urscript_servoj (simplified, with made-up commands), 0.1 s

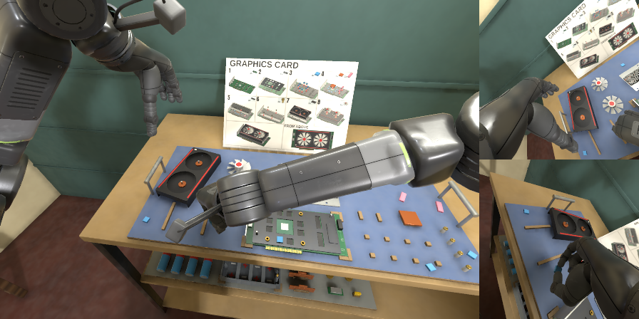R joints 111 6 -110 109 57 -54 79, 414 123 60, 0 1 -100, 76 65 0, 3, tips 18 34 106, 19 58 108, 7 45 63, -10 42 56, -22 42 51. L joints 92 41 -41 111 65 -116 51, 488 210 302, 0 0 -100, -100 0 0, 96, tips 15 12 123, 21 -106 124, 4 -106 125, -13 -107 122, -28 -104 102. Torso joints 203. Base. Camera 148 15 514, 73 12 -68, 14 -99 -2
right: servoj([1.9365, 0.1124, -1.9220, 1.9099, 0.9988, -0.9400, 1.3722])
right: rq_move(247)
right: set_thumb([0.018, 0.034, 0.106])
right: set_index([0.019, 0.058, 0.108])
right: set_middle([0.007, 0.045, 0.063])
right: set_ring([-0.010, 0.042, 0.056])
right: set_little([-0.022, 0.042, 0.051])
left: servoj([1.6112, 0.7093, -0.7208, 1.9391, 1.1346, -2.0175, 0.8916])
left: rq_move(0)
left: set_thumb([0.015, 0.012, 0.123])
left: set_index([0.021, -0.106, 0.124])
left: set_middle([0.004, -0.106, 0.125])
left: set_ring([-0.013, -0.107, 0.122])
left: set_little([-0.028, -0.104, 0.102])
set_torso([0.203])
set_base([0.000, 0.000, 0.0000])

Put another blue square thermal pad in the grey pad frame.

right: servoj([1.9501, 0.2228, -1.9475, 1.9749, 0.9664, -1.0477, 1.5351])
right: rq_move(255)
right: set_thumb([0.019, 0.037, 0.104])
right: set_index([0.020, 0.052, 0.105])
right: set_ring([-0.011, 0.042, 0.056])
left: servoj([1.6076, 0.7110, -0.7215, 1.9397, 1.1331, -2.0146, 0.8905])
set_torso([0.204])
set_base([0.000, 0.000, 0.0001])
